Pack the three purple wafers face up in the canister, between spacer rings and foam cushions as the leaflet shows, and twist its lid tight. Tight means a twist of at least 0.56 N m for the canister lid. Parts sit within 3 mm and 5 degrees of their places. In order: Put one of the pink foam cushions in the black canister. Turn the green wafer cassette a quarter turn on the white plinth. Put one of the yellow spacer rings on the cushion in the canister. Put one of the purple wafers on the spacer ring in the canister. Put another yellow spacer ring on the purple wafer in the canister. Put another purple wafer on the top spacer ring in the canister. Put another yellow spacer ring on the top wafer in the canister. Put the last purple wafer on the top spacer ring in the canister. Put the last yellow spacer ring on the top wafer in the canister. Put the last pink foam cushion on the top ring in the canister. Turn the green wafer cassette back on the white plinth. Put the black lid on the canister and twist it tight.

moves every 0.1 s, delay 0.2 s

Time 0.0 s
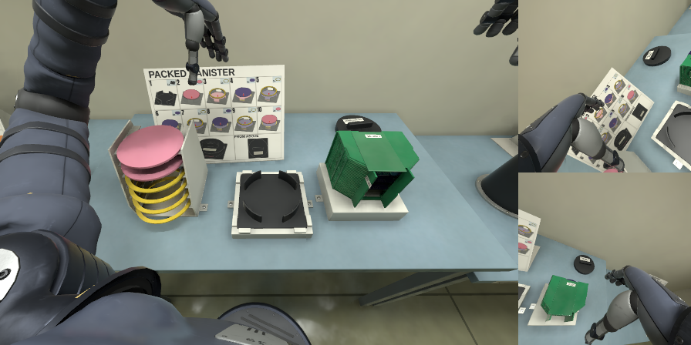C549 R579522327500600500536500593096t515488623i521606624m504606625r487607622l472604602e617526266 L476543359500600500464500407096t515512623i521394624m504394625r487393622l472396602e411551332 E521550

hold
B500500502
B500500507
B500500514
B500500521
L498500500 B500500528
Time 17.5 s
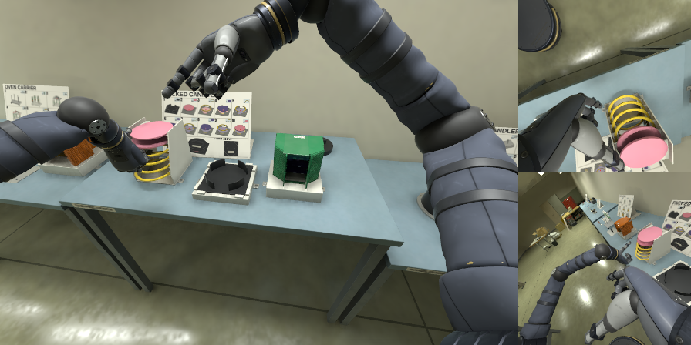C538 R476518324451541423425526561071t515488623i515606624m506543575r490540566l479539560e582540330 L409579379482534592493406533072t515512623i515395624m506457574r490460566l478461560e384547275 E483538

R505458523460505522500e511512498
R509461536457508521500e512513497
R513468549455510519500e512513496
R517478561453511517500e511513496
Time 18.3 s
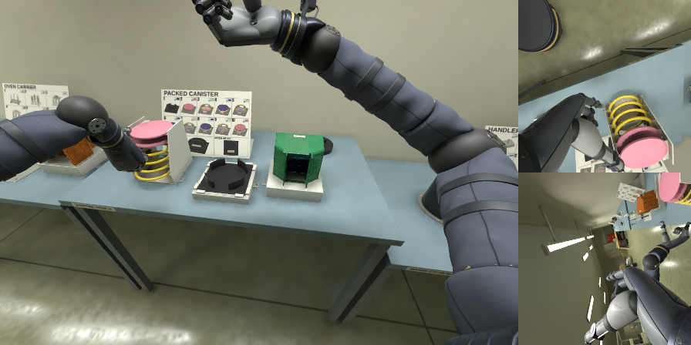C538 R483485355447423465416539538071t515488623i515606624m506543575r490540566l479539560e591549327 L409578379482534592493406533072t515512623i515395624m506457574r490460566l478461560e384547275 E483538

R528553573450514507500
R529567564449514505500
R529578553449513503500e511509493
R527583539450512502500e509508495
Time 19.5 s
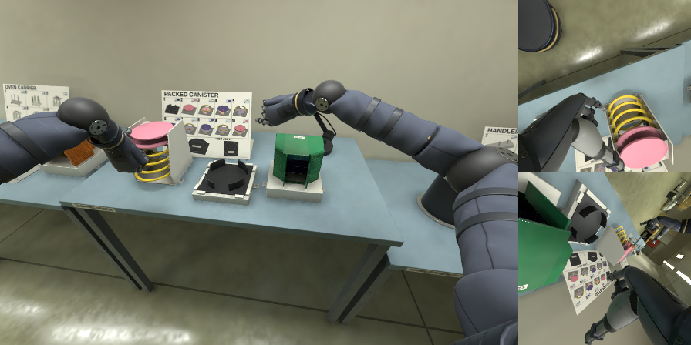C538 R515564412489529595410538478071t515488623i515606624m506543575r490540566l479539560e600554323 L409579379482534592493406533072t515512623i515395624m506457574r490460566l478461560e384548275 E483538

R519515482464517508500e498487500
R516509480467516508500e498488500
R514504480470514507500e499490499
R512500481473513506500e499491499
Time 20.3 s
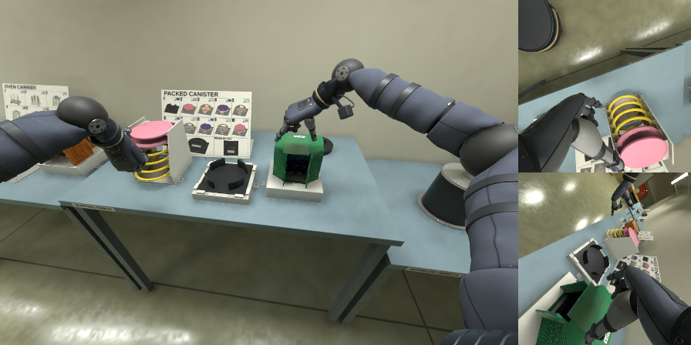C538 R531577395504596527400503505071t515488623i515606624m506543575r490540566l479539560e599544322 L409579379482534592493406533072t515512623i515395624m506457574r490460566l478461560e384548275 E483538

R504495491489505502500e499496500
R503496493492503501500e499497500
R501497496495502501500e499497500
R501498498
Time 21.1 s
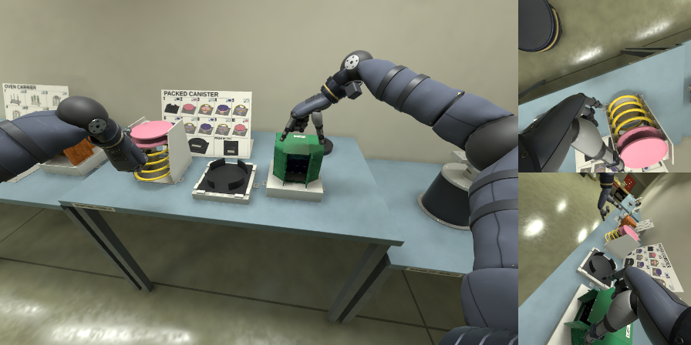C538 R533574387500600500401500517071t515488623i515606624m506543575r490540566l479539560e599541321 L409579379482534592493406533072t515512623i515395624m506457574r490460566l478461560e384548275 E483538

hold
L499505506t500492502i500514502
L497510512t500488502i500518502
L496512516t500489501i500515501
L496512517t500489500i500511500
L497513517t500491500i500511500
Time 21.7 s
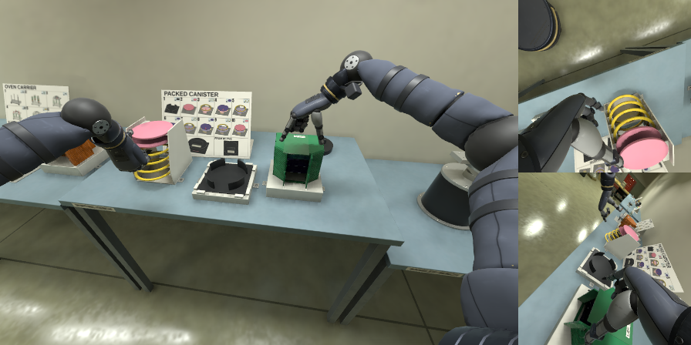C538 R533574387500600500401500516071t515488623i515606624m506543575r490540566l479539560e599541322 L408581382482534592493406533059t515506625i515407626m506457574r490460566l478461560e386549277 E483538

L496513516t500490500i500511500
L497512517t500490500i500511500
L497512517t500491500i500512500
L497511516t500491500i500513500
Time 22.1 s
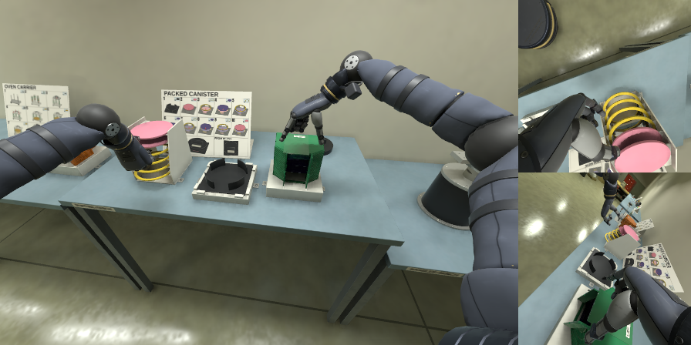C538 R533574387500600500401500516071t515488623i515606624m506543575r490540566l479539560e599541321 L407586389482534592493406533039t515493625i515421626m506457574r490460566l478461560e390552281 E483538

L497509514500499500500t500491500i500509500
L498505508t500490500i500507500
Lt500488500
L500500499t500496499i500503499
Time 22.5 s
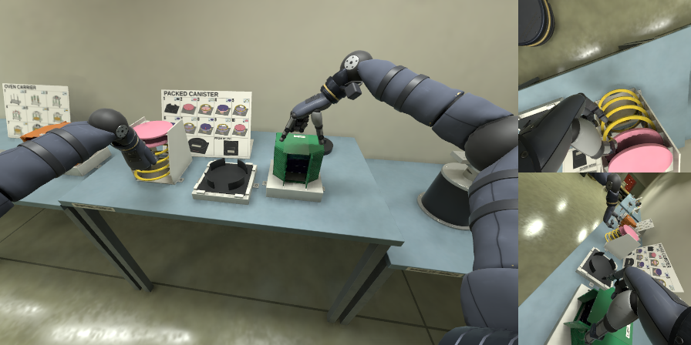C538 R533574387500600500401500516071t515488623i515606624m506543575r490540566l479539560e599541321 L405591396481534592493406533021t515482625i515435626m506457574r490460566l478461560e395554286 E483538

Lt500492498i501509497m500500499r500499499l501499499
Lt500496500i500500499m500499500r500499500
Lt500495499i500503499
R500501500 L500500501t501491498i501507498m500500498r500500498l500500498
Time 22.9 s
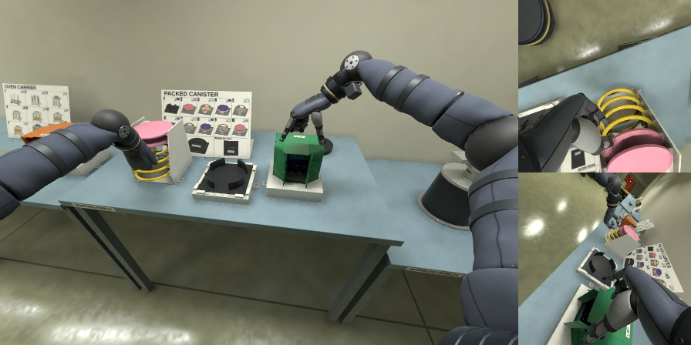C538 R533574387500600500401500516071t515488623i515606624m506543575r490540566l479539560e599541321 L405591397481534592493406533009t515472624i516441625m506457574r490460566l479461560e396554287 E483538

R500507499 L499499507t501485495i502515495m500500497r500500497l500500497
R499515499 L498499514t501489496i502510496m500500497
R500522500 L497499519t499506502i498489503m500500502r500500502l500500502
R501525500 L497499520m500500502r500500502l500500502
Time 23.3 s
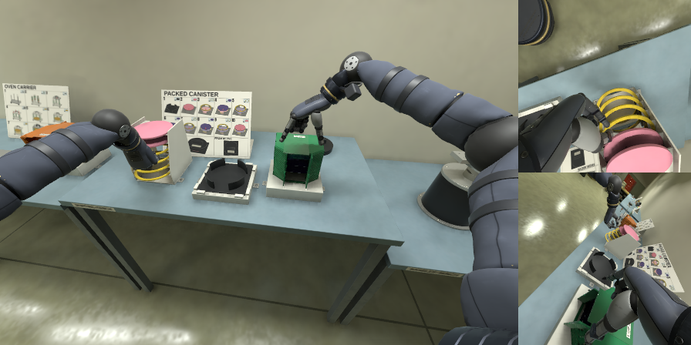C538 R533575387500600500401500516071t515488623i515606624m506543575r490540566l479539560e599541321 L405591398481534592493406533000t516462622i517449622m506456572r490460564l479460558e397554288 E483538

R500524499 L498500516m500500502r500500502
R499521498 L498500510t500499501i500500501m500500501r500500501l500500501
R499516499 Lt500495501i500503501r500500501
R500512499 Li501504500
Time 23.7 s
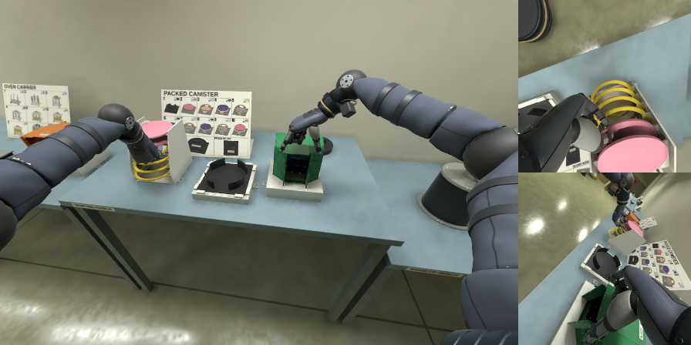C538 R533585387500600500401500516071t515488623i515606624m506543575r490540566l479539560e600546321 L404591406481534592493406534004t515467624i516440625m506456574r490460565l479460559e406555293 E483538

R500507500 Lt500495500i501506500
L500500500t500494500i501506500
Lt500497499i500503499
Rt500504501i500496501 L500500500t501492497i501507497m500500498r500500499l500500499
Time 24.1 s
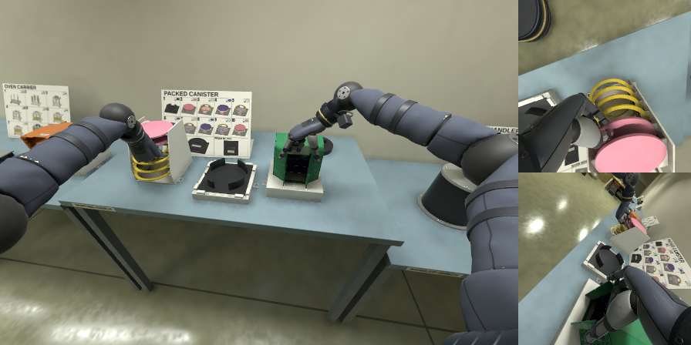C538 R533590387500600500401500517071t515488623i515606624m506543575r490540566l479539560e601548321 L403591407481534592493406533000t515463625i516443626m506456574r490460566l478461559e408555294 E483538

Lt501487495i502511495m500500497r500500497l501500497
Rt500504501i500496501 Lt501486495i502512495m500500497
Rt500507501i500492501 Lt501486495i502513495m500500497r500500497
Lm500500497r500500497l501500498
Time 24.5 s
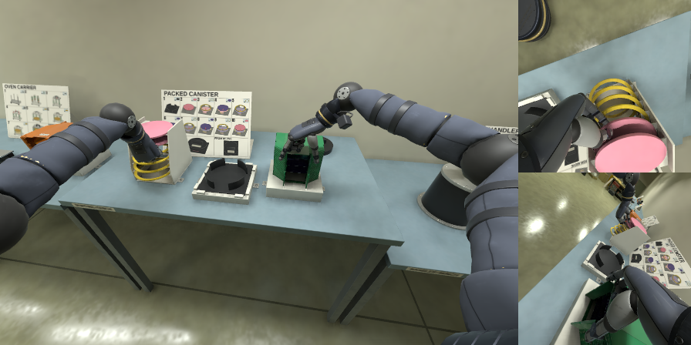C538 R533591387500600500401500516067t515491624i516602625m506543575r490540566l479539560e601548321 L403591407481534592493406533000t515462625i516444626m506456573r490460565l479460558e408555294 E483538

Lm500500497l500500498
Rt500499500i500501500 Lm500500497r500500497l500500498
Rt500504501i500496501m500500499r500500499l500500499 Lm500500497r500500497l500500498
Rt500509501i500490501m500500497r500500497l500500497
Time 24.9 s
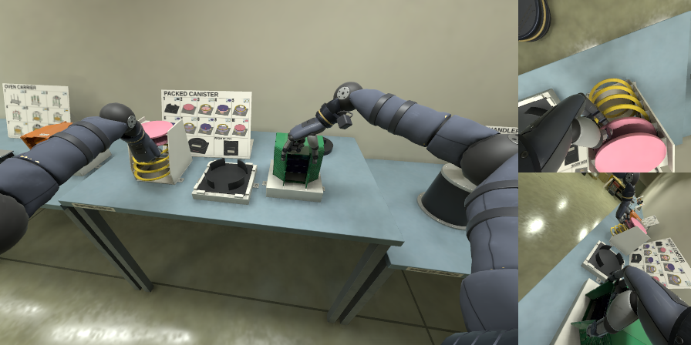C538 R533591387500600500401500516057t515497625i516595626m506543575r490540566l479539560e601548321 L403591407481534592493406533000t515461624i516445625m506456569r490460561l479460555e408555294 E483538

Rt500513501i500486501l501500497 Lm500500497r500499498l500499498
Rt500512501i500488501m500500497r500500497
Rt500513501i500488501m500500497r500500497l501501497
Rm500500497 L500500499m500499498r499499499l500499499
Rm500500497r500500497 L499499495
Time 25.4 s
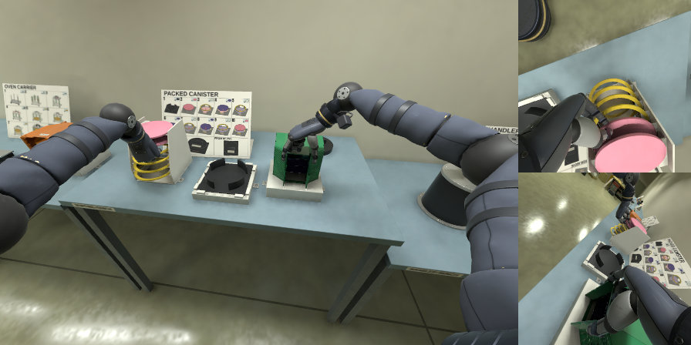C538 R533591387500600500401500516055t515498625i515593626m506543571r490540563l479539557e601548321 L403591407481534592493406533000t515461624i516445625m506456565r491459558l479460552e408555294 E483538

R500500500499501500500m500500497r500501497l500500498 L498498489
R498500500499503500500 L497497482501500501500r500499499l500499499
R496500500500505500500m500500497r500501497l500500498 L496497476502500501500
R494500501500509500500e502494498 L496498467503500501500
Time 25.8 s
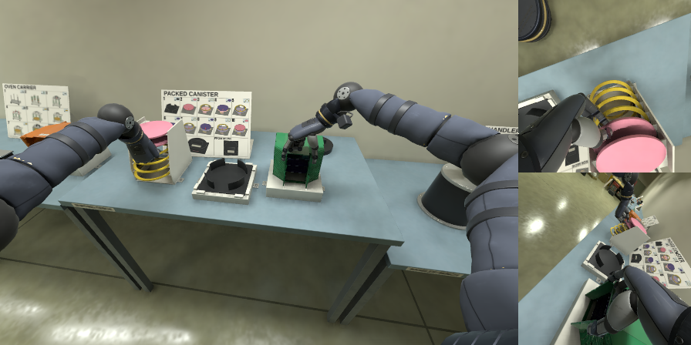C538 R533591387500600500401500517055t515498625i515593626m506543568r490540560l479540554e601548321 L403591405481534592493406533000t515461624i516445625m506455563r490458557l478459552e404555292 E483538

R493500501500512500500m500500497r500501498l500501498 L495499459505500501500
R491500501500514500500 L494499454505500501500
R490500502500516500500 L495500453505501500500
R490500504500517500500t503512502m500502499r499502499l500501499 L500501455505502500500
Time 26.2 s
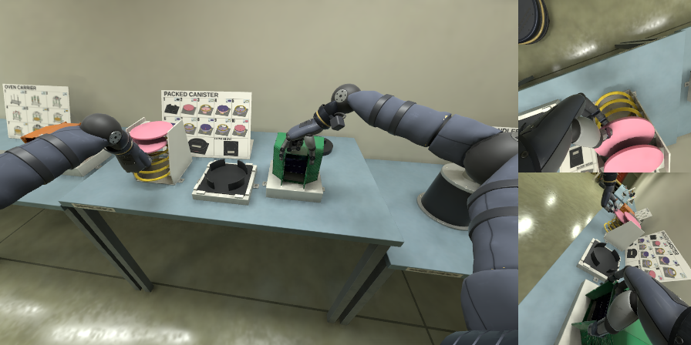C538 R531591387500600499404500529055t514498625i515593626m506543564r490541557l478541552e602547320 L401590391480529594495404528000t515461624i516445625m506455563r490458556l478458551e388555280 E483538

R491500505501517500500 L509503459504503501500
R491500506501517500500 L526506468501506501500e488501481
R491500506500517500500 L541510477499509500500e498500496
R492500507500517500500e493490502 L549512486498510499500e504501507
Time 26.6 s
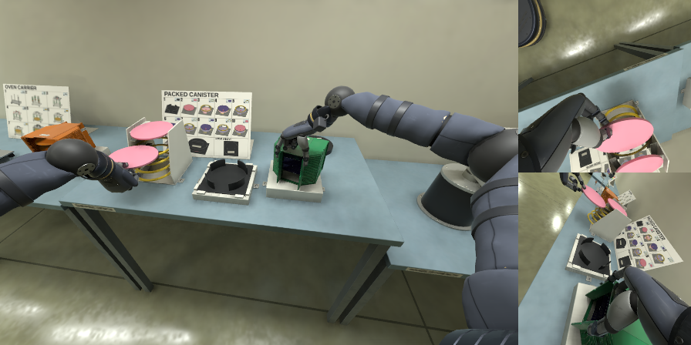C538 R527591389500600500414500551056t515498625i515593626m506545563r490543556l478542551e602545320 L402591372482522596496402521000t515461624i516445625m506455563r490458556l478458551e375556264 E483538

R493500508500517500500 L551511492498509500500
R493500509500517500500 L551509499498509500500
R493501508500517500500 L551509507497508500500
R493501509500517500500 L548509518496507500500
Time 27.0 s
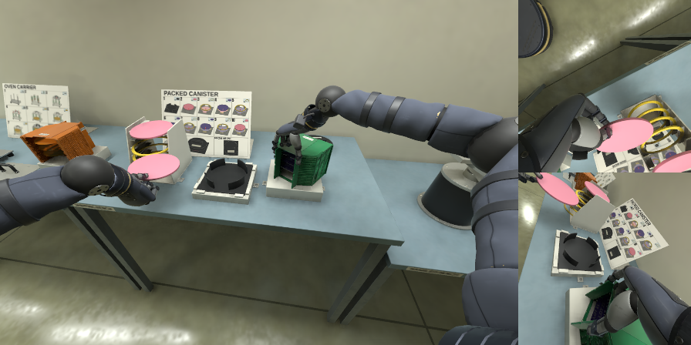C538 R523590392500600500429500571056t515498625i515593626m506545563r490543556l478542551e599541321 L422594364495523597499403523000t515461624i516445625m506455563r490458556l478458551e376556265 E483538

R494501509500517500500 L545509526496506500500e532500536
R495501510500518500500 L543509530497505500500e535499535
R496501510500518500500 L542507531497505500500
R496500510500517500500 L541507531497505500500
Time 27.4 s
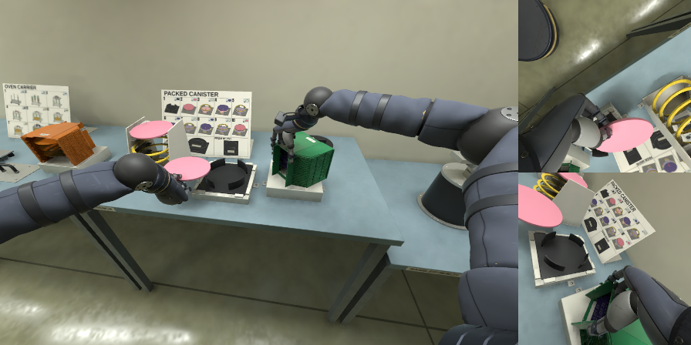C538 R520590396500600500449500586056t515498625i515593626m506545563r490543556l478542551e594538323 L443599371505528596502404528000t515461624i516445625m506455563r490458556l478458551e387557279 E483538

R497500510500517499500e484491506 L539507529497504500500
R497500510500517499500e483491506 L531506522498503500500t503487495r500499500
R497500510500517500500e483493506 L521504514499503500500
R498500510500517500500 L510502506
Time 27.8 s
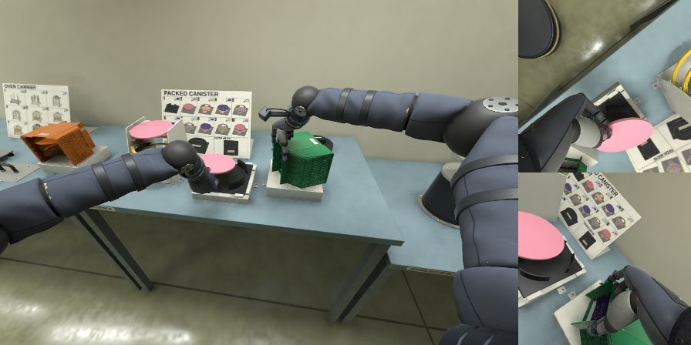C538 R518590400500600500473500596056t515498625i515593626m506545563r490543556l478542551e588535326 L461602384511533594504406533000t515461624i516445625m506455563r490458556l478458551e405558292 E483538

R499500510500517500500
R500500510500515500500
R500500508500513500500
R500500506500510499500
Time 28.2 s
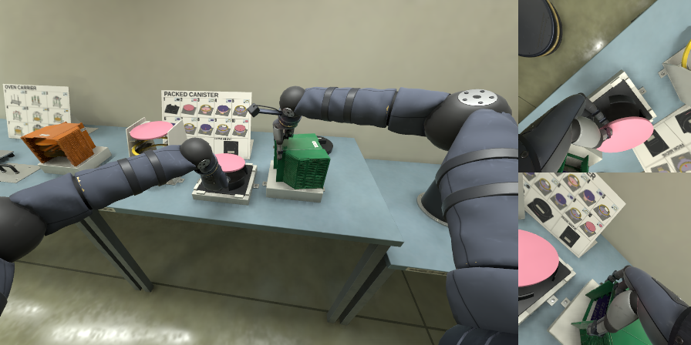C538 R518591405499600500498500600056t515498625i515593626m506545563r490543556l478542551e581533328 L467604388514534593505406534000t515461624i516445625m506455563r490457556l478458551e411559296 E483538

R500500504500507499500t501509501i500491501
Rt500503500i500497500
R500499500t500499500i500501500
R500498499t500498500i500502500
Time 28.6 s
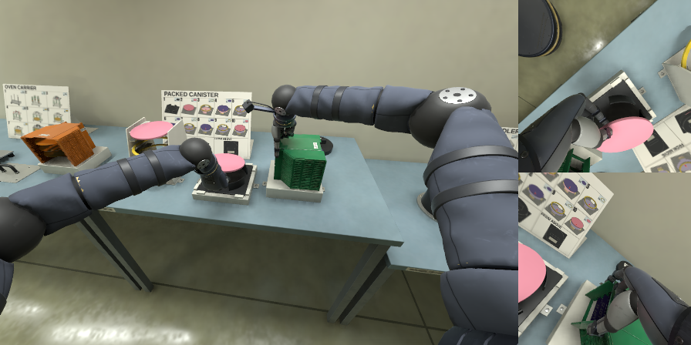C538 R518591407500600500513500599056t515498625i515593626m506545563r490543556l478542551e576533330 L467604388514534593505406533000t515461624i516445625m506455563r490457556l478458551e411559295 E483538

Rt501497500i500503500
R500498499t501496499i500504500
R500496499t500494499i500510498m500499505r500498504l501498504
R500489498t500494499i500508498m500498507r500499504l500499503
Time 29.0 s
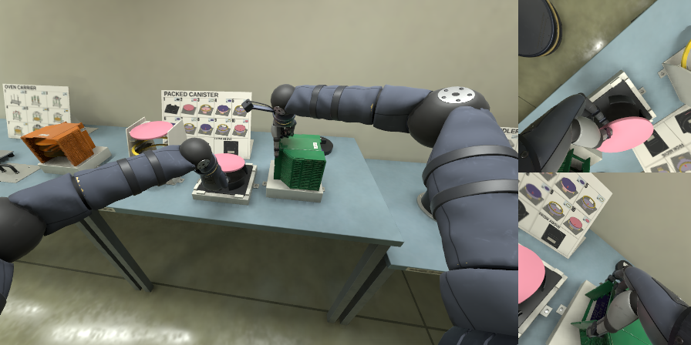C538 R518591407500600500514500599060t515495625i515596626m506545563r490543556l478542551e575533330 L467604388514534593505406533000t515461624i516445625m506455563r490457556l478458551e411559295 E483538

R500480497m500498507r500498507l501498506
R500467495m500500506r500500504l500499502e500484494
R500457493m500500505r500500504l500500502e500479492
R499452492t499499500r500500502l500500502e499480492
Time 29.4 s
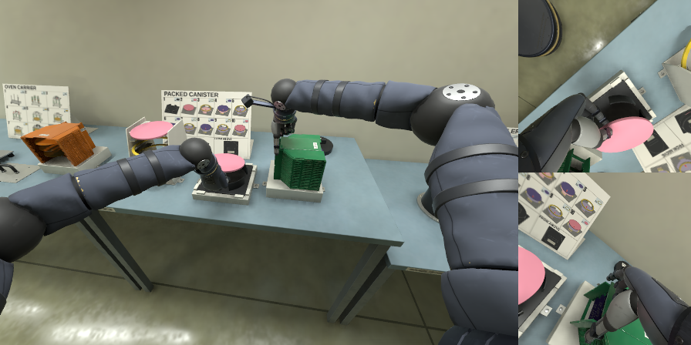C538 R518586407500600500514500599070t516489623i515605624m506543569r490541560l478540554e576531329 L467604388514534593505406533000t515461624i516445625m506455563r490457556l478458551e411559295 E483538

R499454493r500500502e497483493
R499464495r500500502e497486494
R499475496l501500501e497490496
R500487498r500499501l501500501
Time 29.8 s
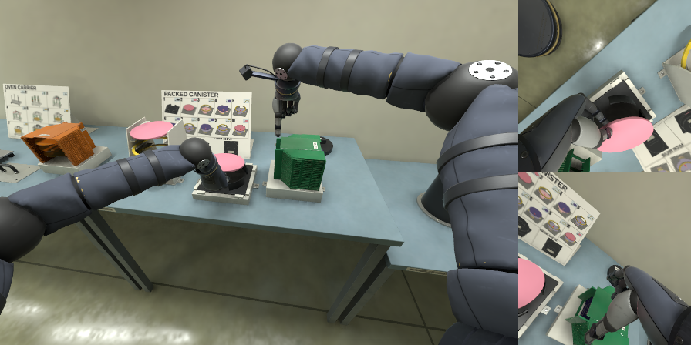C538 R518567404500600500514500599072t515488623i515606624m506543574r490541564l478540557e576523326 L467603388514534593505406533000t515461624i516445625m506455563r490457556l478458551e411559296 E483538

hold
Rr500499501l500500501
hold
hold
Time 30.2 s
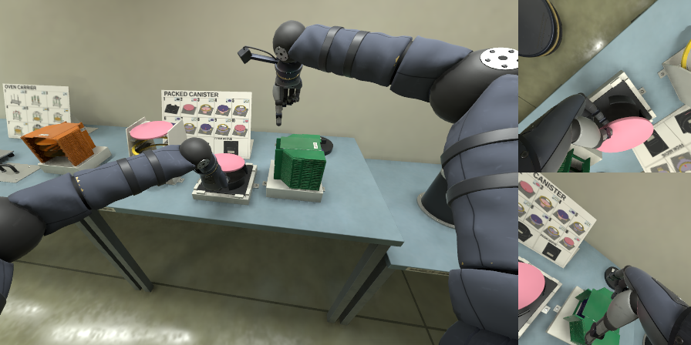C538 R517560403500600500514500599072t515488623i515606624m506543574r490540566l479540559e575520325 L467603388514534593505406533000t515461624i516445625m506455563r490457556l478458551e411559295 E483538

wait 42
L502506499496499498500
L504511498493498496500t503484495i503516494
L503514499t503484494i503517493
L501514499t503483494
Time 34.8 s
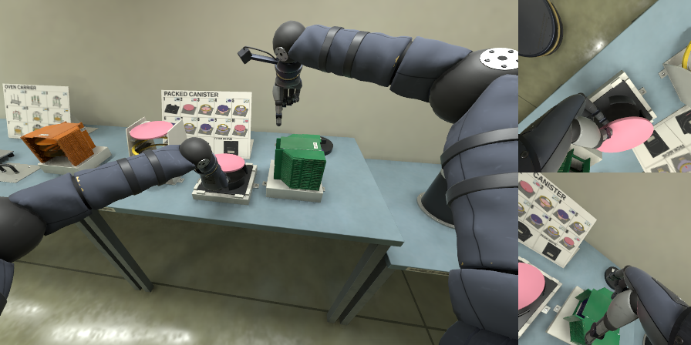C538 R517560403500600500514500599072t515488623i515606624m506543574r490540566l478540559e575520325 L467604388514536592504407535000t515461624i516445625m506455563r490457556l478458551e411559296 E483538

L500515499500500499500
L499515498
L499515499499500500500
L500514499498500501500
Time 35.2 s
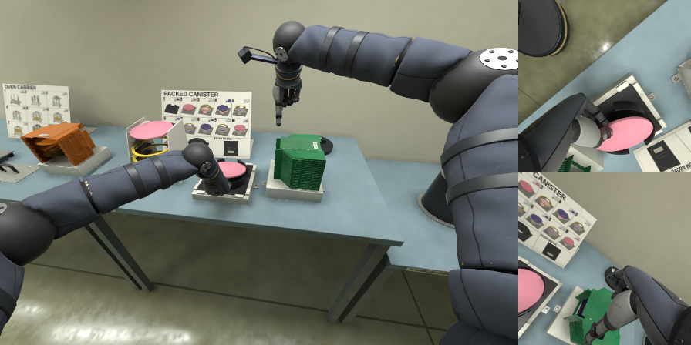C538 R517560403500600500514500599072t515488623i515606624m506543574r490540566l478540559e575520325 L468611387514539591501408539000t515461624i516446625m506455563r490457556l478458551e412563296 E483538

L501512499497500501500
L500509500496500500500t502487495i502512495
L499504500497500500500t501496499i501504499
Lt500501500i500499500
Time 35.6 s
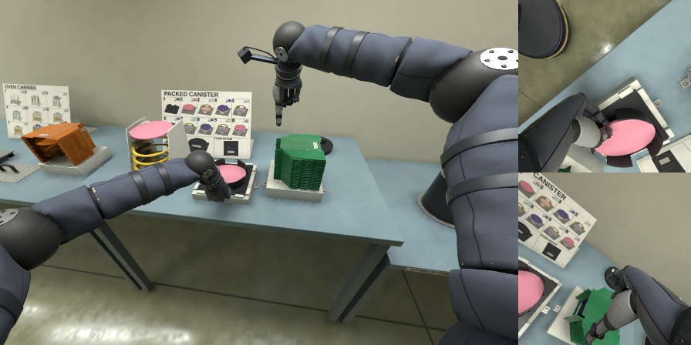C538 R517560403500600500514500599072t515488623i515606624m506543574r490540566l478540559e575520325 L468617387513542590501409542000t515461624i516446625m506455563r490457556l478458551e413565296 E483538

Lt500503500i500499500
L500499499t500504500i499498499
L500500497i499498499
L499501494t500502500
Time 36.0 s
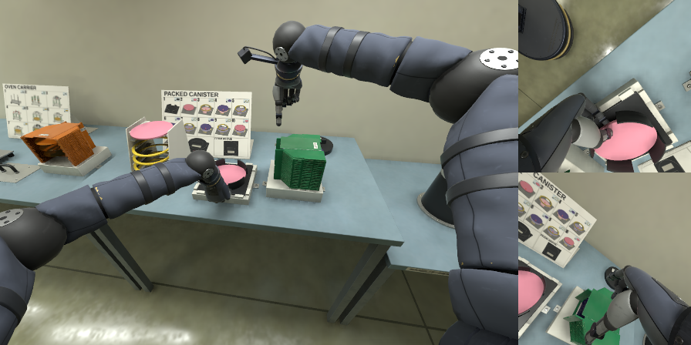C538 R517560403500600500514500599072t515488623i515606624m506543574r490540566l478540559e575520325 L467618387513544589501410544000t515463625i516443626m506455563r490457556l478458551e414566296 E483538

L498501493i500498500m500500502r500501502l500501501
L498501492t500501500m500502506r500500504l501502505
L499501493m500501504r500501504l500501503
L500500493m500502505r500503504l501502505
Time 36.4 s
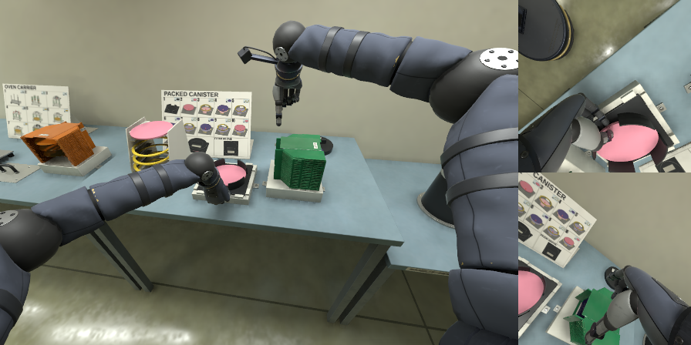C538 R517560403500600500514500599072t515488623i515606624m506543574r490540566l478540559e575520325 L467618385513544589501410544003t515466624i516441625m506455563r490457556l478458551e412566296 E483538

L499497489m500502504r500502504l500500503
L497493484m500502504r500501505
L491488481502499500500m500500502l500500502
L483485480504498500500m500499502
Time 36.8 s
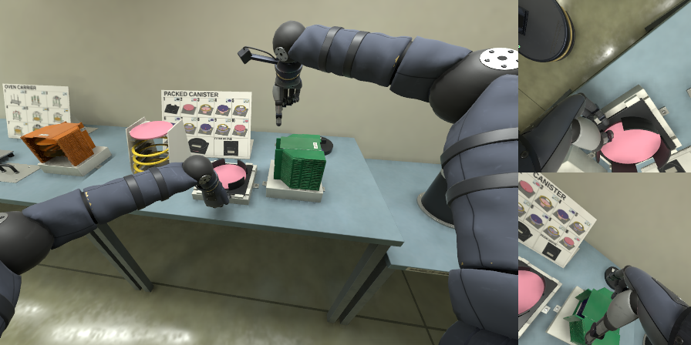C538 R517560403500600500514500599072t515488623i515606624m506543574r490540566l478540559e575520325 L467618381513544589501410544002t515466624i516440625m507458570r490460562l478460556e409566294 E483538

L471483483506496501500r500500501
L462481488508495501500m500499502l500500501
L458479491510494501500
L458479491511494501500
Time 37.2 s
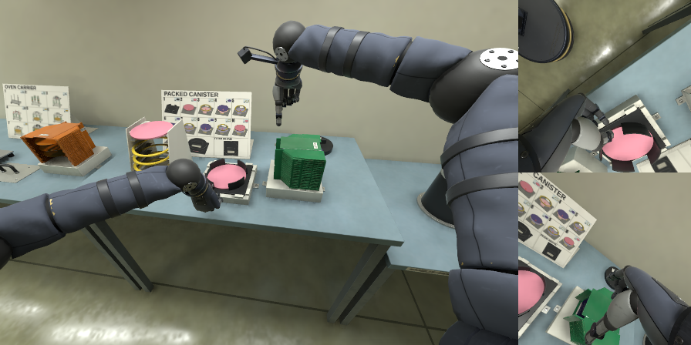C538 R517560403500600500514500599072t515488623i515606624m506543574r490540566l478540559e575520325 L459612373510539592501408539002t515466624i516440625m507457573r490460565l478460558e399563289 E483538

L459481492510494502500l501501501e473494474
L463483493509495502500e477493476
L472487494507496501500
L481492496504497500500
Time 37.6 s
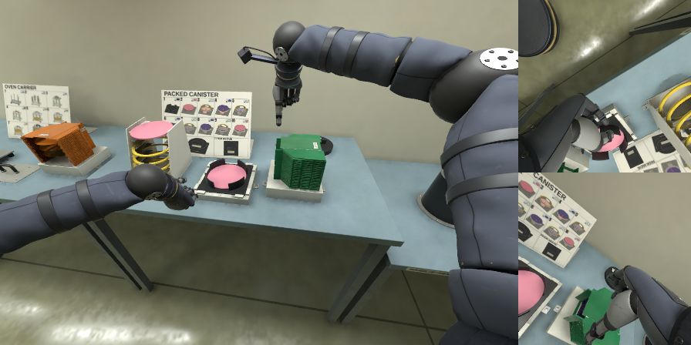C538 R517560403500600500514500599072t515488623i515606624m506543574r490540566l478540559e575520325 L441603370501525597500403525003t515466624i516440625m507457574r490460566l478460559e386561277 E483538

L491496498502498500500
L497499499
hold
hold
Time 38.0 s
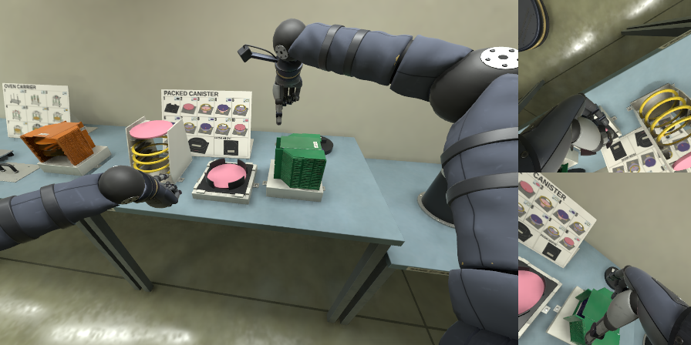C538 R518559403500600500514500599072t515488623i515606624m506543574r490540566l478540559e575520325 L432598368497518598499402518003t515466624i516440625m507457574r490460566l479461560e381559271 E483538

hold
Lt500501500i500498501m500500501
Lt500509502i500488503m499499507
Lt500525503i500474503m498490531
Lt500535501i503467501m497466547
Lt500536497i505472498m500447541
